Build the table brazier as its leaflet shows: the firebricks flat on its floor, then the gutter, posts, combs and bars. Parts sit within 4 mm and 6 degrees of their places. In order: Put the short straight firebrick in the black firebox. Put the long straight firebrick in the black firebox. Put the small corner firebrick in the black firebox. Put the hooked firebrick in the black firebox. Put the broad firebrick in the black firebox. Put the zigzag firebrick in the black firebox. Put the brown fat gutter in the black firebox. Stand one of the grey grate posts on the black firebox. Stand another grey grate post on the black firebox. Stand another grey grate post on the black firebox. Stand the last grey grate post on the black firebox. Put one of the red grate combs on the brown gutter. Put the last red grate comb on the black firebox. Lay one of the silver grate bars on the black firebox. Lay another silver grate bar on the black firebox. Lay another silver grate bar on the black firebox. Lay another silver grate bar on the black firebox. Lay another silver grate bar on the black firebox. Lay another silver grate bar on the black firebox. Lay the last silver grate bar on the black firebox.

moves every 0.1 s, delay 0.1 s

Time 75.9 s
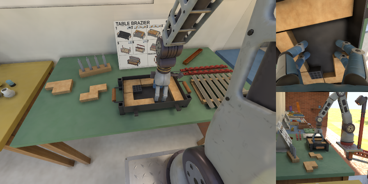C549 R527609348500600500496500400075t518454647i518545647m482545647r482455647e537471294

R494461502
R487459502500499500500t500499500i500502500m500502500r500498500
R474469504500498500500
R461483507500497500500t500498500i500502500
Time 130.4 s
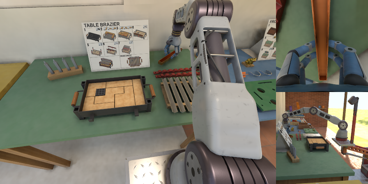C549 R563613446500600500429500570026t518479645i518521646m482522645r482479645e554529355

R493466476500502500500
R492467472500502500500
R489470468500503500500
R484476464499504500500
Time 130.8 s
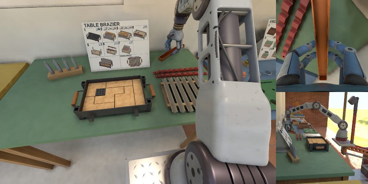C549 R560599435500600501431500572026t518479645i518521646m482522645r482479645e552512346

R480484462499505500500
R477490461500506500500
R474495462500507500500
R472498463499507500500
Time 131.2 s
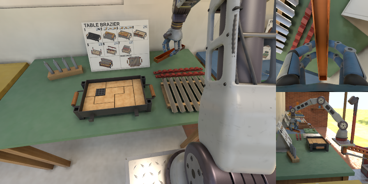C549 R551594419500600501437500578026t518479645i518521646m482521645r482479645e548496333

R473500464499507500500
R474498463500507500500
R473497462500506500500
R473498461499506500500
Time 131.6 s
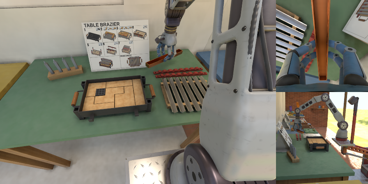C549 R540593404501600501445500584026t518479645i518521646m482521645r482479645e543486322

R473498461499507500500
R474498462500507500500
R473499461500506501500
R473499460499506501500
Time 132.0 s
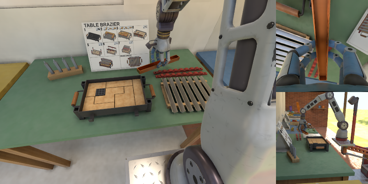C549 R528593387501600501454500589026t518479645i518521646m482521645r482479645e538478310

R472498459499507500500
R472498460500507500500
R472497461500507500500
R473496462499506500500
